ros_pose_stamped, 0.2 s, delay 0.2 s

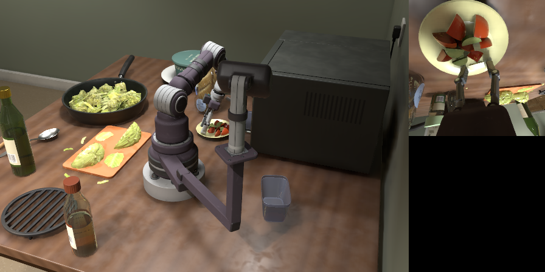R 189 217 24, -35 9 -93, -39 -92 5, 40. Camera -318 -904 719, 35 78 -51, 91 -41 0
pose: {position: {x: 0.1893, y: 0.2175, z: 0.0235}, orientation: {x: -0.962, y: 0.203, z: 0.184, w: 0.011}}
gripper: {position: 0.0398}

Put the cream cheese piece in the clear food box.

pose: {position: {x: 0.1893, y: 0.2175, z: 0.0216}, orientation: {x: -0.962, y: 0.203, z: 0.184, w: 0.010}}
gripper: {position: 0.0304}
